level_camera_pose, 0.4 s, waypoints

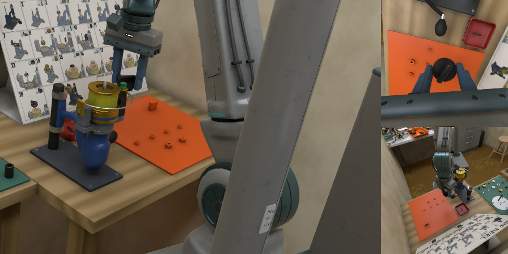R -58 418 1080, 0 100 0, -95 0 32, 42. Camera 564, 8 42 90, 98 -19 0
R485604520500600500405500532042

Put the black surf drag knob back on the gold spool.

R481579494500600499400500491032
